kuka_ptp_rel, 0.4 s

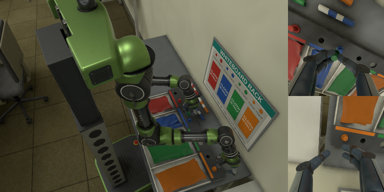R joints 35 0 102 -31 -76 -129, 400 -510 116, 0 0 -100, -8 100 0, 29, tips 0 -24 146, 12 23 147, -12 23 146. L joints -40 11 86 26 -67 136, 444 -140 103, 0 1 -100, 18 -98 -1, 4, tips 0 10 144, 12 -10 146, -12 -11 146. Torso joints 707. Base. Camera -95 -694 1227, 25 57 -78, 88 -46 -6

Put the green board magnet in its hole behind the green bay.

R: PTP_REL {A1 -0.03, A2 -0.03, A3 0.06, A4 -0.02, A5 -0.03, A6 0.01}
R: GRIP(29.1)
L: PTP_REL {A1 -7.00, A2 7.96, A3 -12.06, A4 -0.82, A5 5.19, A6 1.03}
L: GRIP(0.0)
